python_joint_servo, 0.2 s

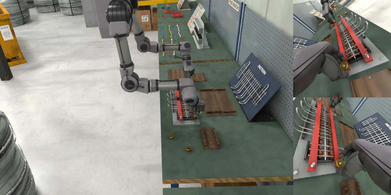R joints -1 8 90 40 -69 -63, 419 -237 64, 1 -1 -100, 56 83 0, 33, tips 14 24 124, 23 72 125, 5 71 125, -12 43 56, -28 40 51. L joints 9 8 79 44 -85 -87, 426 229 64, -1 1 -100, -13 99 1, 34, tips 16 -22 124, 23 -71 125, 5 -71 126, -12 -43 56, -28 -40 51. Torso joints 709. Base. Camera 213 -1456 955, -5 85 -52, 100 1 -7
right.servo_j([-0.016, 0.143, 1.563, 0.700, -1.206, -1.098])
right.gripper.move(0.033)
right.move_thumb(0.014, 0.024, 0.124)
right.move_index(0.023, 0.072, 0.125)
right.move_middle(0.005, 0.071, 0.125)
right.move_ring(-0.012, 0.043, 0.056)
right.move_little(-0.028, 0.040, 0.051)
left.servo_j([0.160, 0.136, 1.371, 0.767, -1.486, -1.510])
left.gripper.move(0.034)
left.move_thumb(0.016, -0.022, 0.124)
left.move_index(0.023, -0.071, 0.125)
left.move_middle(0.005, -0.071, 0.126)
left.move_ring(-0.012, -0.043, 0.056)
left.move_little(-0.028, -0.040, 0.051)
torso.move(0.709)
base.move(0.000, 0.000, 0.000)

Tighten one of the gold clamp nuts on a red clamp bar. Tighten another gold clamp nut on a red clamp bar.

right.servo_j([0.123, 0.163, 1.414, 0.803, -1.462, -1.482])
right.gripper.move(0.035)
right.move_thumb(0.015, 0.022, 0.124)
right.move_index(0.022, 0.072, 0.125)
right.move_ring(-0.012, 0.042, 0.061)
right.move_little(-0.027, 0.037, 0.056)
left.servo_j([0.021, 0.127, 1.528, 0.699, -1.236, -1.127])
left.gripper.move(0.035)
left.move_thumb(0.016, -0.021, 0.124)
left.move_index(0.023, -0.072, 0.125)
left.move_middle(0.005, -0.072, 0.125)
left.move_ring(-0.012, -0.042, 0.061)
left.move_little(-0.028, -0.039, 0.055)
